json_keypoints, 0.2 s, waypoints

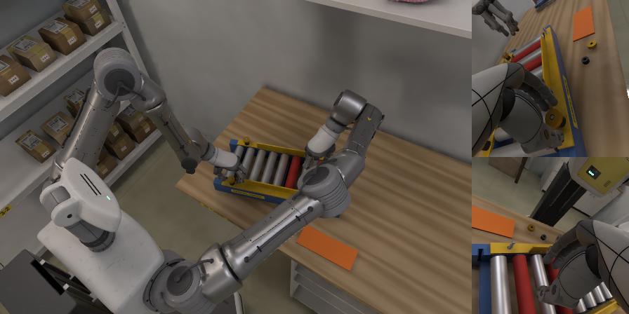R 665 -266 156, 0 0 -100, -94 34 0, 36, tips 14 24 134, 25 77 135, 7 76 135, -11 43 71. L 485 -12 95, 0 0 -100, -53 85 0, 39, tips 14 -23 134, 26 -77 135, 7 -78 135, -11 -43 69. Base. Camera 59 -505 1103, 41 43 -80, 59 -80 -12
{"right": {"points": [665.5, -265.6, 276.2, 691.6, -275.1, 156.1, 639.1, -256.3, 156.2], "thumb": [14.3, 24.5, 134.3], "index": [25.4, 76.5, 135.4], "middle": [7.2, 76.4, 134.8], "ring": [-10.7, 43.4, 71.0]}, "left": {"points": [485.0, -12.2, 215.2, 469.5, 12.6, 95.2, 500.8, -37.3, 95.3], "thumb": [14.0, -22.8, 133.8], "index": [25.9, -77.4, 135.2], "middle": [6.9, -78.3, 135.2], "ring": [-10.6, -43.1, 69.0]}, "base": [0.0, 0.0, 0.000]}

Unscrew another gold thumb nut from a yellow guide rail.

{"right": {"points": [665.5, -265.7, 276.1, 691.7, -275.2, 156.1, 639.0, -256.4, 156.2], "thumb": [14.4, 23.9, 134.2], "index": [25.5, 77.0, 135.4], "middle": [7.2, 75.5, 134.8], "ring": [-10.7, 43.2, 70.3]}, "left": {"points": [484.8, -12.6, 215.5, 470.0, 13.3, 95.5, 499.6, -38.3, 95.5], "thumb": [14.1, -23.2, 133.8], "index": [25.9, -77.6, 135.2], "middle": [6.9, -78.9, 134.8], "ring": [-10.7, -43.2, 70.4]}}
